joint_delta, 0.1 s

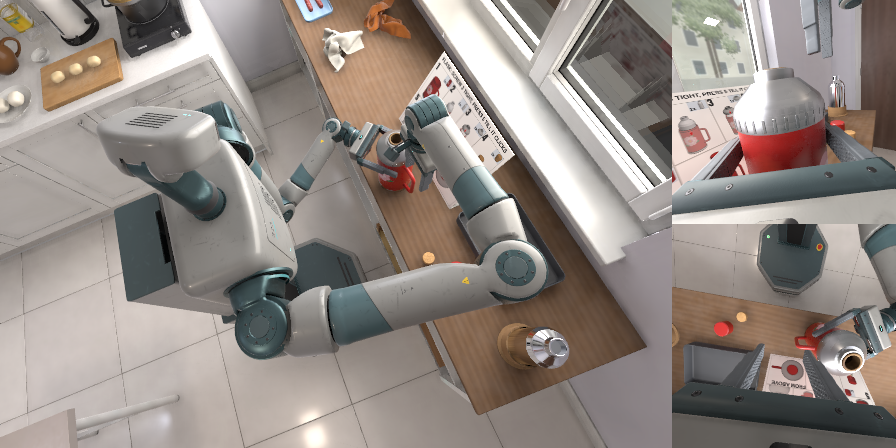R joints 94 14 -89 107 -86 91 92, 510 29 306, 0 0 -100, -3 100 0, 72. L joints -3 -8 28 113 -98 81 -74, 533 163 167, 64 -77 0, -77 -64 0, 118. Torso joints 796. Base. Camera 268 -337 1174, -2 35 -94, 92 -35 -15

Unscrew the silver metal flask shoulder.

R504463496466503496622500 L500501500499501500500490 B500500500
